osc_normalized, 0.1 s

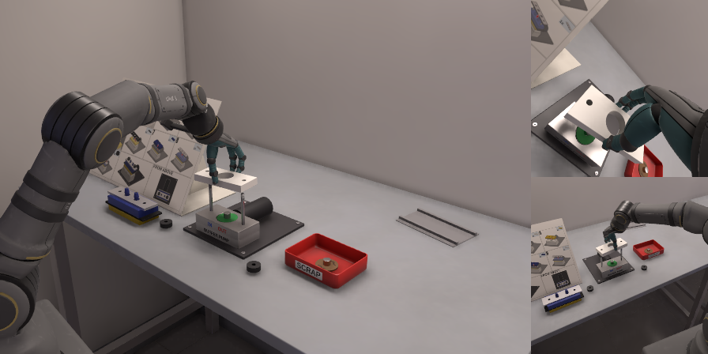R 573 148 1006, -1 0 -100, 99 12 -1, 51, tips 7 9 104, 20 71 105, 4 73 105. Base. Camera -79 -747 1459, 60 70 -38, 76 -65 0

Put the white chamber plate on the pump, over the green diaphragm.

[0.000, 0.000, 0.000, 0.000, 0.000, 0.000, 0.10, 0.000, 0.000, 0.000, 0.000, 0.000, 0.000, 0.000, 0.000, 0.000, 0.000, 0.000, 0.000]
